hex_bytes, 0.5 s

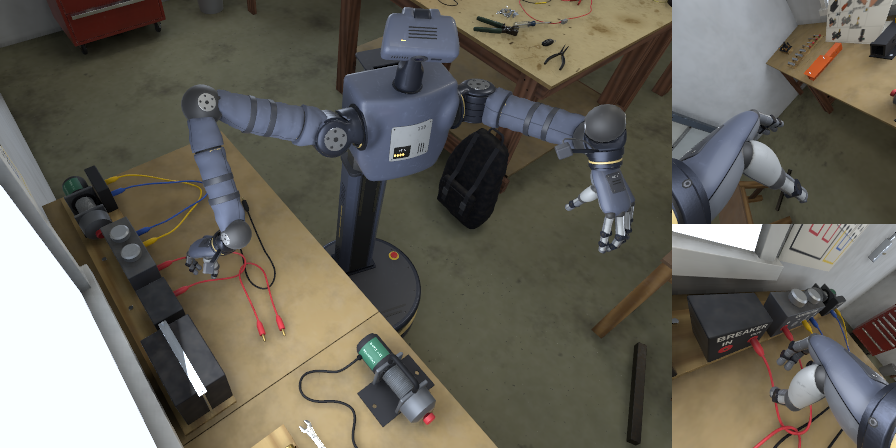R -305 1136 703, -3 100 -7, -93 0 37, 34, tips 15 22 125, 24 71 126, 7 71 125, -10 41 66, -21 39 60. L 577 787 626, 0 100 0, -36 0 93, 96, tips 15 12 123, 21 -106 124, 4 -106 125, -13 -107 122, -28 -104 102. Base. Camera 1248, 4 79 61, 100 -5 0

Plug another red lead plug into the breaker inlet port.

90F40D8DA8467D33A3A48800800800800800800800800800800800800800800800800800800800800800000800800800800800800800800800800800800800800800800800800
